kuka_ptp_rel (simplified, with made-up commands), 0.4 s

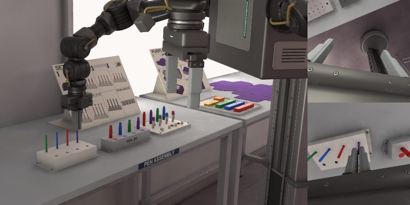R joints 79 46 -109 82 -62 -4 3, 523 -401 963, 0 0 -100, -83 -55 -1, 5. L joints -31 134 26 119 -60 25 148, 434 414 1271, 0 0 -100, 0 -100 0, 110. Torso joints 937. Base. Camera 730 1197 1465, -29 -93 -25, -96 29 3

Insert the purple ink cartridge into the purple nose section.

R: PTP_REL {A1 3.76, A2 1.14, A3 -1.12, A4 3.44, A5 -1.94, A6 0.97, A7 2.20}
R: GRIP(0.4)
L: PTP_REL {A1 0.17, A2 -0.07, A3 -0.04, A4 0.08, A5 -0.07, A6 0.04, A7 -0.02}
